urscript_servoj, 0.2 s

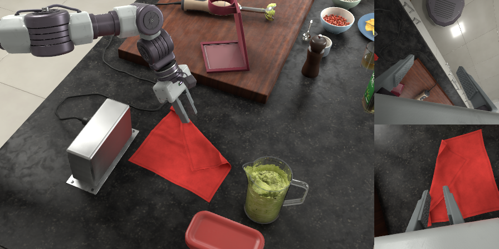R joints 107 35 -124 52 -70 -3 -21, 677 -502 61, 28 -41 -87, -79 -62 4, 29. L joints 159 -4 -134 87 -40 70 -173, 445 -15 318, 0 0 -100, 0 100 0, 104. Torso joints 689. Camera 325 -1323 1025, 26 62 -74, 93 -36 2
servoj([1.8677, 0.6170, -2.1625, 0.9162, -1.2221, -0.0553, -0.3724]) # right
rq_move(183) # right
servoj([2.7718, -0.0774, -2.3303, 1.5247, -0.6904, 1.2270, -3.0108]) # left
rq_move(0) # left
set_torso([0.689])

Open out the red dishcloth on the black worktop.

servoj([1.8529, 0.6878, -2.1706, 0.9180, -1.1528, -0.1320, -0.3620]) # right
rq_move(179) # right
servoj([2.7703, -0.0747, -2.3349, 1.5251, -0.6894, 1.2263, -3.0148]) # left
